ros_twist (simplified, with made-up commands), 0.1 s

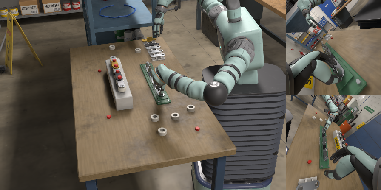R 424 -231 178, 0 0 -100, 47 88 0, 31, tips 13 18 104, 20 61 105, 5 61 105. L 432 172 39, 1 -13 -99, -12 98 -13, 32, tips 13 -17 104, 20 -61 105, 6 -62 105. Base. Camera 472 1627 936, 3 -85 -53, -100 -1 -4

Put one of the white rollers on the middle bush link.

right_twist: {linear: {x: 0.000, y: 0.000, z: 0.000}, angular: {x: 0.00, y: 0.00, z: 0.00}}
right_gripper: {position: 0.031}
right_thumb: {thumb_x: 0.000, thumb_y: 0.000, thumb_z: 0.000}
right_index: {index_x: 0.000, index_y: 0.000, index_z: 0.000}
right_middle: {middle_x: 0.000, middle_y: 0.000, middle_z: 0.000}
left_twist: {linear: {x: 0.005, y: 0.003, z: 0.111}, angular: {x: 0.18, y: 0.00, z: 0.00}}
left_gripper: {position: 0.031}
left_thumb: {thumb_x: 0.000, thumb_y: 0.000, thumb_z: 0.000}
left_index: {index_x: 0.000, index_y: 0.000, index_z: 0.000}
left_middle: {middle_x: 0.000, middle_y: 0.000, middle_z: 0.000}
cmd_vel: {linear: {x: 0.000, y: 0.000}, angular: {z: 0.00}}
